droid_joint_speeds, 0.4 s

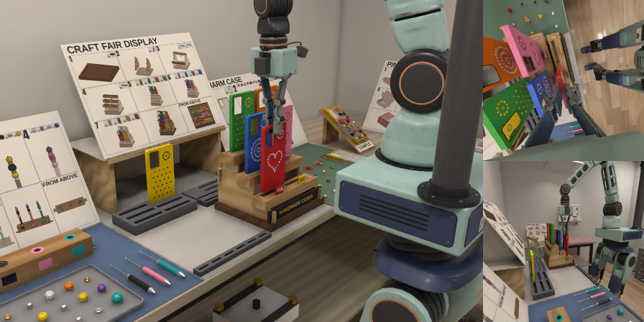R joints -14 15 -23 122 7 46 76, 407 -47 247, -3 -1 -100, -100 0 3, 8. Torso joints 440. Base. Camera -320 854 575, 64 -69 -34, -73 -68 0

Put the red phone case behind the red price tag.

[0.02, 0.06, 0.01, 0.03, 0.04, -0.08, -0.03, 1.00, 0.000, 0.000, 0.000, 0.000]
